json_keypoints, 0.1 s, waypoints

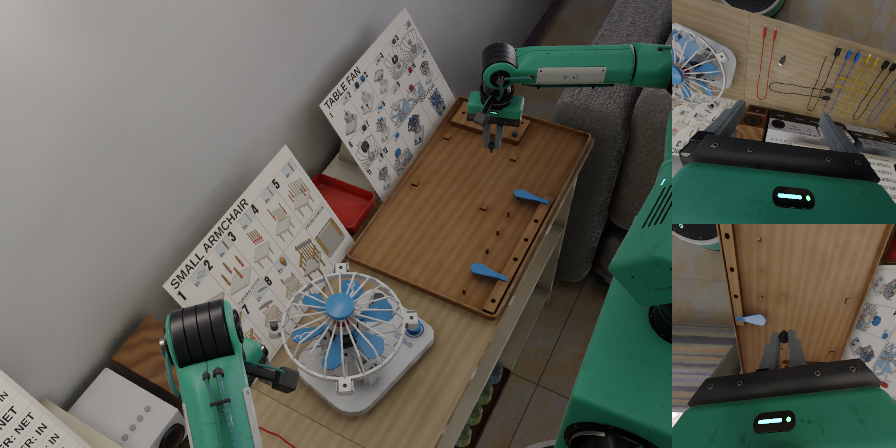R 480 -517 204, 0 0 -100, 98 19 0, 13. L 537 333 429, 0 0 -100, 0 100 0, 110. Base. Camera 140 598 1322, 37 -53 -76, -87 -47 -10
{"right": {"points": [480.7, -517.7, 324.3, 464.1, -520.4, 204.3, 496.7, -514.2, 204.2]}, "left": {"points": [536.7, 333.4, 548.8, 536.5, 398.4, 428.7, 536.6, 268.4, 428.8]}, "base": [0.0, 0.0, 0.000]}

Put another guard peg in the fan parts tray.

{"right": {"points": [481.5, -567.2, 311.2, 471.7, -568.7, 191.2, 491.7, -565.6, 191.2]}, "left": {"points": [536.7, 333.7, 548.7, 536.5, 398.6, 428.6, 536.6, 268.6, 428.7]}, "base": [0.3, 0.8, -0.001]}
